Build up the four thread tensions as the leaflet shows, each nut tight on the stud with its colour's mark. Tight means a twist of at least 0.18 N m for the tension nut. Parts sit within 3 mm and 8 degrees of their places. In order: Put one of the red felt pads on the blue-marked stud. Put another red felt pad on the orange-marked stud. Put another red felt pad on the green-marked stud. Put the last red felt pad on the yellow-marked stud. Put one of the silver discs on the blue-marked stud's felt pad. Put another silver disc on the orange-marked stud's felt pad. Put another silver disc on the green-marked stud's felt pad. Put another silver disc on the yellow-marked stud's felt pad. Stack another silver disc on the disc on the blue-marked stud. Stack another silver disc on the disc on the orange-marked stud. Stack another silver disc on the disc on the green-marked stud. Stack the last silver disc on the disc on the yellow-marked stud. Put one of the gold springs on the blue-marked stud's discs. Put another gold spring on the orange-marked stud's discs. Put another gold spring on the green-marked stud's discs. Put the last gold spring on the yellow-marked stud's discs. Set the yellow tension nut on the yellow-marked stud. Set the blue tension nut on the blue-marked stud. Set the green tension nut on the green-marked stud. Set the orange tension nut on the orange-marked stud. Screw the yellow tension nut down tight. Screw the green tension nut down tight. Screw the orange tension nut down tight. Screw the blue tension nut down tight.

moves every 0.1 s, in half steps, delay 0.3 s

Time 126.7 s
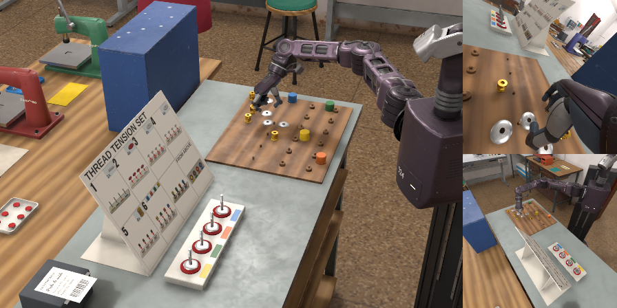C535 R522771699509598481410500457029t513511590i513568592m506537562r491533555l482533550e593718684

R501534497
R501520497
R501508497
hold
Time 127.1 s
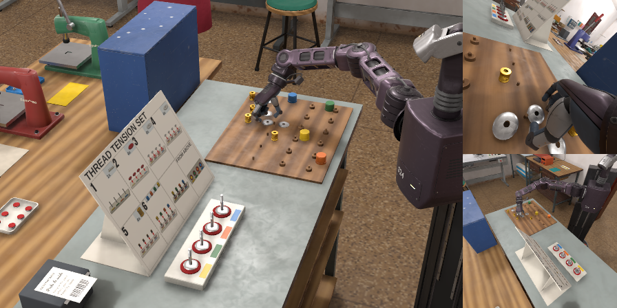C535 R522780699509598481410500457029t513511590i513568592m506537562r491533555l482533550e591719683

hold
Rt500504500i501495499
Rt500505500i501495500
Ri500495500
Rt500503500i500495500
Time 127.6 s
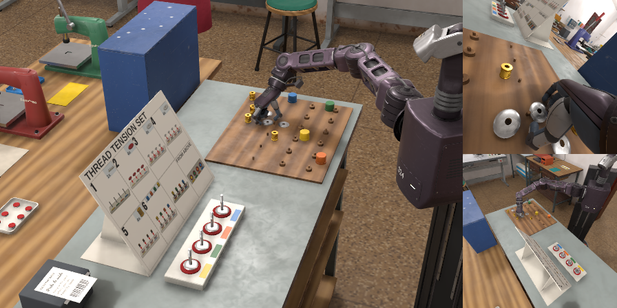C535 R522782699509598481410500457028t513511590i513567592m506537562r491533555l482533550e590719683

hold
hold
Ri500499500
Rt501502499i501496498
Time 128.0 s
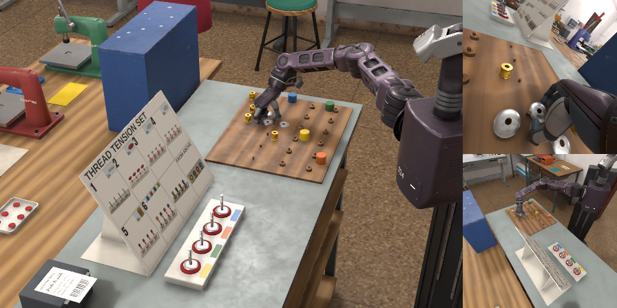C535 R522782699509598481410500457020t513516590i514561592m506537562r491533555l482533550e590719683

Rm500500498r500501498l501500498
R501492497t500504499i501494498m500500497r500500497
R500484496
R500474496t500505499i501493499m500500497r500500498l500500498
R500466496i501493498r500500498
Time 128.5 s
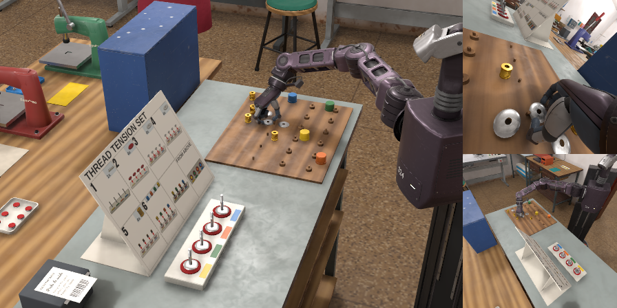C535 R522782699509598482410500457019t514517590i514560591m506537561r492534554l482533549e590719683

R499462498
R499462498m500500497r500500498l501501498
R501474497
hold
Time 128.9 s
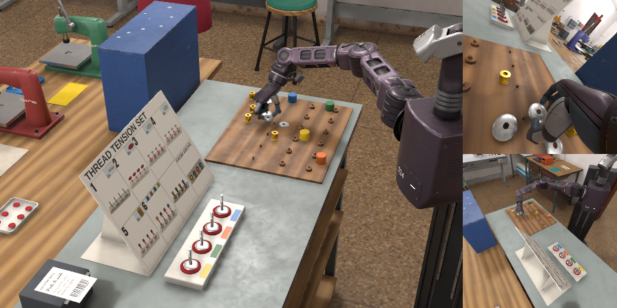C535 R522776699509598482410500457018t514517591i514559592m506537558r492533551l482533546e592719684

Rt499505498m500500498r500501498l500500498
hold
R498496494
R495480483500502500500m500501499r500501499l500501499
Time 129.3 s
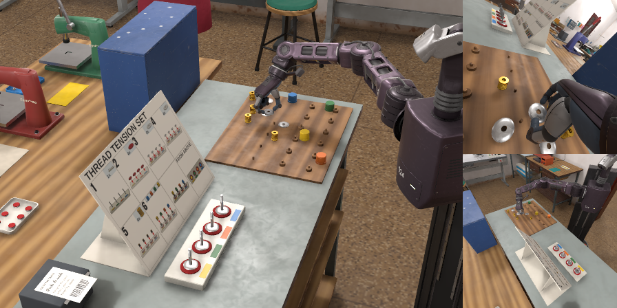C535 R522772699509598482410500457018t514517591i514559592m506537555r492533550l483534545e593718684

R491464467500504500500
R482460438497506499500
R474466414497508499500t500507497i501492497r499501499
R468476399497512499500t500508497i502490497e513500499
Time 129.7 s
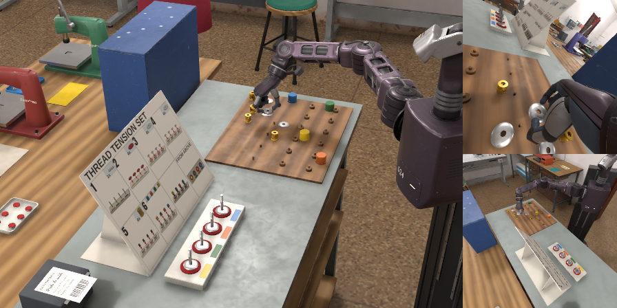C535 R522769697509598481409500457019t514517591i514559592m506538553r492535548l482535543e594718684

R468484394498514501500t500509497i502489496
R467488392498514501500t500511496i502488495r500501500
R467492390497514499500t500512496i502487494
R465492391496514500500t500513495i502486493
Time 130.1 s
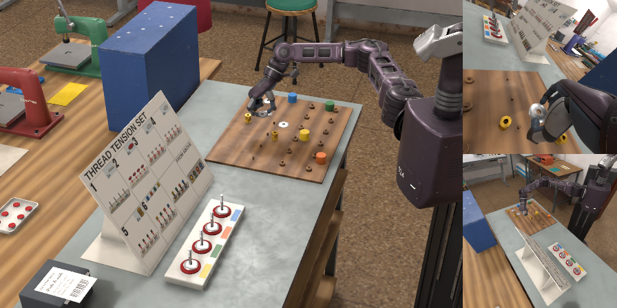C535 R515763676508598480406500465019t514517591i515559592m506538553r491536547l482535543e598717684

R466492393496516500500
R467492392496516500500
R467492392496516500500
R467492392496516500500
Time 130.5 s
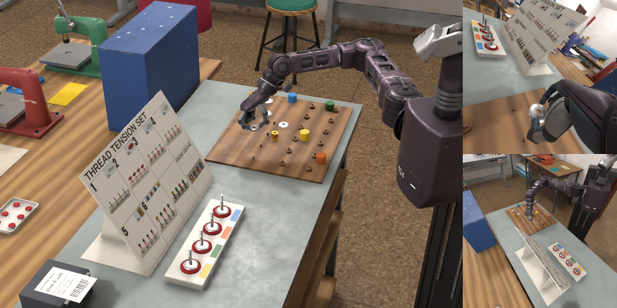C535 R509761656506597478403500474018t513517591i514559592m506538553r491536547l482535543e594715684

R467492392496516500500
R468492394497516499500
R468492394498516501500
R467492392498516501500
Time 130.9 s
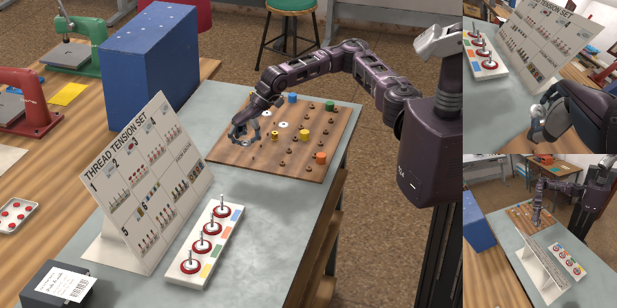C535 R501760634504597475401500485018t513517591i514559592m506538553r491536547l482535543e583715682

R467492392496516501500
R468494394496514501500
R469498396497514499500e415492439
R471502402497512499500t501511496i502488495e422488434
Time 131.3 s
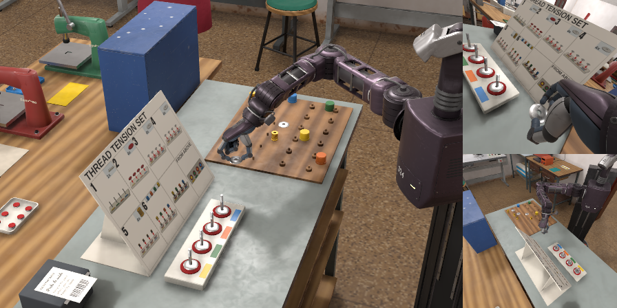C535 R494758611501596473400500497018t513517591i514559592m506538553r491536547l482535543e566716675

R474506414498510501500t501509496i502489495
R483516436499508503500t501508497i502490496
R490522459t500505497i501493497
R496514480
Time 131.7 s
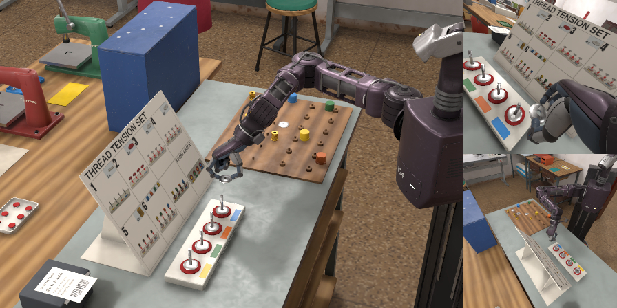C535 R487758590499596471400501506018t513517591i514559592m506538553r491536547l482535543e547715662

Rt500505498
hold
hold
hold
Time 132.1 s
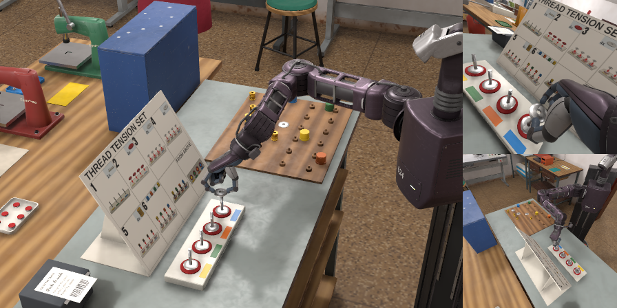C535 R485762582497596471400500509018t514518591i514559592m506538553r491536547l482535543e540717654

hold
R504500500
hold
hold
R502498499
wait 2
